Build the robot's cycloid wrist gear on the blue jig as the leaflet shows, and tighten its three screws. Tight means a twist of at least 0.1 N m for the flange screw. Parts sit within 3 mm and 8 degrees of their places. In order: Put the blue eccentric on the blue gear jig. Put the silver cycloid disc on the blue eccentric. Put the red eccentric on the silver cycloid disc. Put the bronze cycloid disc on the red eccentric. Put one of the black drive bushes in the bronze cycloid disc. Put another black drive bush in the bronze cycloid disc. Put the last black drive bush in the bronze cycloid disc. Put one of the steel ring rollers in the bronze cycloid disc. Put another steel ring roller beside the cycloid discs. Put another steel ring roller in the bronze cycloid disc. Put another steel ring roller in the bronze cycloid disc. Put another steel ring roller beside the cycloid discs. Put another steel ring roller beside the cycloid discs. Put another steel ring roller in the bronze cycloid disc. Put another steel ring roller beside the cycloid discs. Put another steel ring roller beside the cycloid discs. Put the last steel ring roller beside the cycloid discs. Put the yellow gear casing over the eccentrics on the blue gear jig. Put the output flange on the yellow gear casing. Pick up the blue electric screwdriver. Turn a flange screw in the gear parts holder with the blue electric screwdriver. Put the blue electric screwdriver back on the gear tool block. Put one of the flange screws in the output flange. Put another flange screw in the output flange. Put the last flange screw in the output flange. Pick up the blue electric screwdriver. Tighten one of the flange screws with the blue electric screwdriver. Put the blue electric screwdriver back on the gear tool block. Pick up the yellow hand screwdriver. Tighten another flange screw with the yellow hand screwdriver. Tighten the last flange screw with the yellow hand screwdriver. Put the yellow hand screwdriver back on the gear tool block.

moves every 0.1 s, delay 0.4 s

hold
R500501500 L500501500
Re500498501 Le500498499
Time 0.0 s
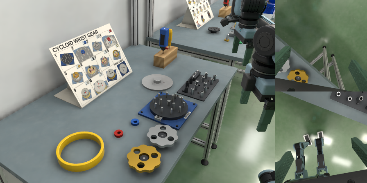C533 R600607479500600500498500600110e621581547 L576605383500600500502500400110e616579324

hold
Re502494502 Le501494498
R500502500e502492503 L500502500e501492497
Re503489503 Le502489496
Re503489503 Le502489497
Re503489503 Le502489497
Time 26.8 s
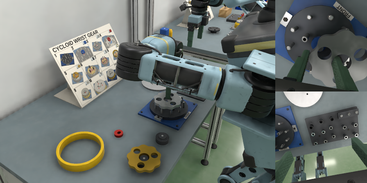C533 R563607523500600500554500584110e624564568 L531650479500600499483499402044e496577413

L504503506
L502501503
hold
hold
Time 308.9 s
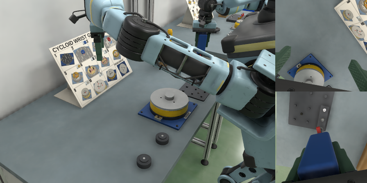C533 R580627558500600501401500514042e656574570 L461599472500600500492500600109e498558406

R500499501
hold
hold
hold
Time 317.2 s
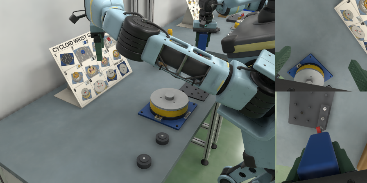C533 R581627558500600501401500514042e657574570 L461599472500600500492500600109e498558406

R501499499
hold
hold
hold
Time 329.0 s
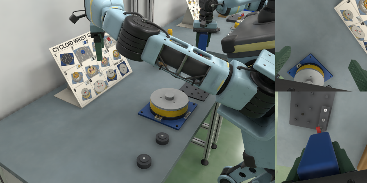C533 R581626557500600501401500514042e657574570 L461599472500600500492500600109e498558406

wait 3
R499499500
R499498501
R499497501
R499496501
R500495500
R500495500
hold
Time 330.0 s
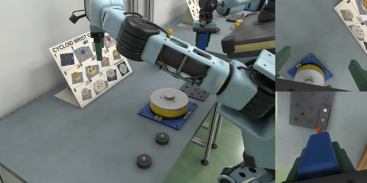C533 R580626557500600501401500514042e656574570 L461599472500600500492500600109e498558406

hold
hold
hold
R500500499
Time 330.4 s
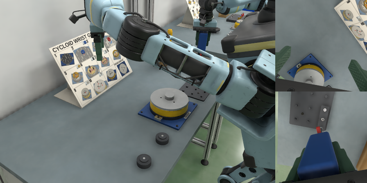C533 R580625557500600501401500514042e656574570 L461599472500600500492500600109e498558406

R500501499
R500502500
hold
R500501500
R500501500
R501502500
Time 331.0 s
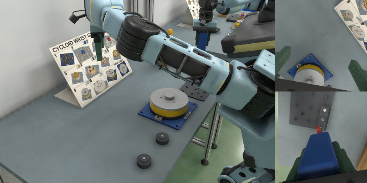C533 R580625557500600501401500514042e656574570 L461599472500600500492500600109e498558406

hold
R500501500
R500501499
R500502499
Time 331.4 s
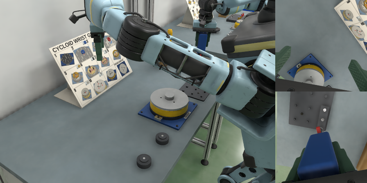C533 R580626558500600501401500514042e656574570 L461599472500600500492500600109e498558406

hold
hold
R500501500
hold
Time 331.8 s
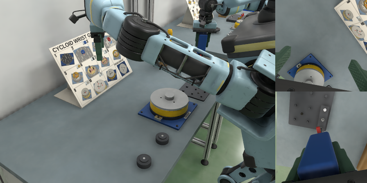C533 R580627557500600501401500514042e656574570 L461599472500600500492500600109e498558406

hold
hold
hold
hold
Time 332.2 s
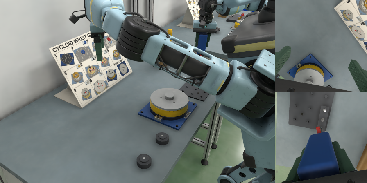C533 R580627557500600501401500514042e656574570 L461599472500600500492500600109e498558406

hold
hold
hold
hold
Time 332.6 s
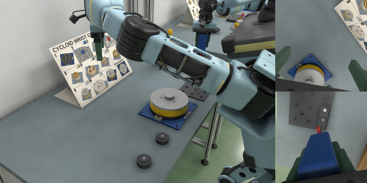C533 R580627557500600501401500514042e656574570 L461599472500600500492500600109e498558406

hold
hold
hold
hold
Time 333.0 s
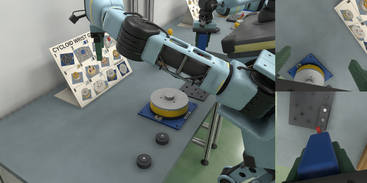C533 R580627557500600501401500514042e656574570 L461599472500600500492500600109e498558406

hold
hold
hold
hold
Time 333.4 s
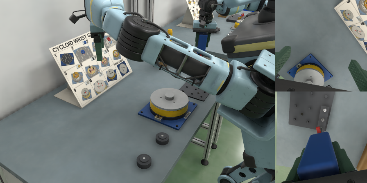C533 R580627557500600501401500514042e656574570 L461599472500600500492500600109e498558406

hold
hold
hold
hold
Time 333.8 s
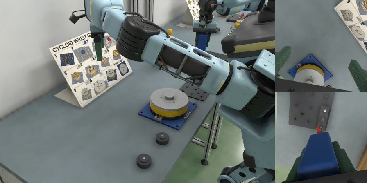C533 R580627557500600501401500514042e656574570 L461599472500600500492500600109e498558406

hold
hold
hold
hold
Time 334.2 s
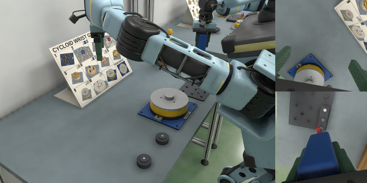C533 R580627557500600501401500514042e656574570 L461599472500600500492500600109e498558406

hold
hold
hold
hold
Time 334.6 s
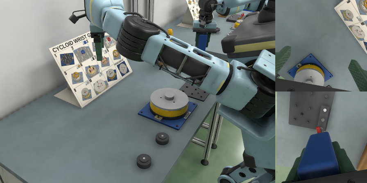C533 R580627557500600501401500514042e656574570 L461599472500600500492500600109e498558406

hold
hold
hold
hold
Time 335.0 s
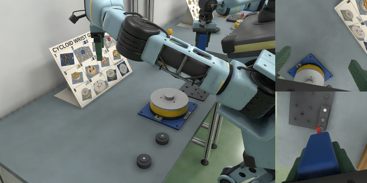C533 R580627557500600501401500514042e656574570 L461599472500600500492500600109e498558406

hold
hold
hold
hold
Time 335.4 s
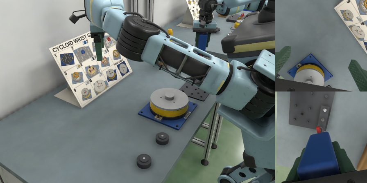C533 R580627557500600501401500514042e656574570 L461599472500600500492500600109e498558406

hold
hold
hold
hold
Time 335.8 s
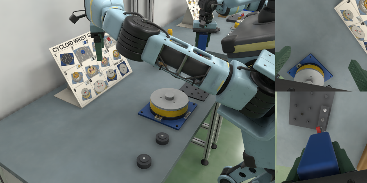C533 R580627557500600501401500514042e656574570 L461599472500600500492500600109e498558406

hold
hold
hold
hold
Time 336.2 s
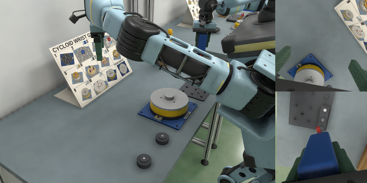C533 R580627557500600501401500514042e656574570 L461599472500600500492500600109e498558406

hold
hold
hold
hold
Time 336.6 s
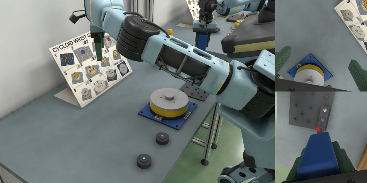C533 R580627557500600501401500514042e656574570 L461599472500600500492500600109e498558406

hold
hold
hold
hold
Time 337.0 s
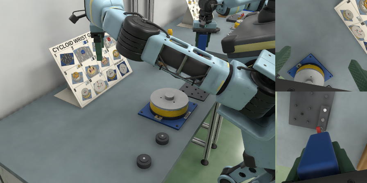C533 R580627557500600501401500514042e656574570 L461599472500600500492500600109e498558406

hold
hold
hold
hold
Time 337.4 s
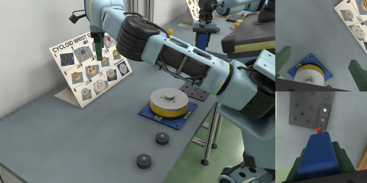C533 R580627557500600501401500514042e656574570 L461599472500600500492500600109e498558406

hold
hold
hold
hold
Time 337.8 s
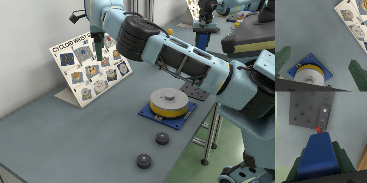C533 R580627557500600501401500514042e656574570 L461599472500600500492500600109e498558406

hold
hold
hold
hold
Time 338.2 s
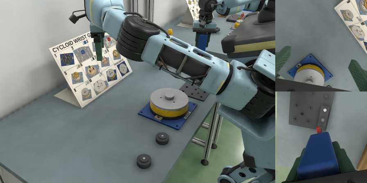C533 R580627557500600501401500514042e656574570 L461599472500600500492500600109e498558406

hold
hold
hold
hold
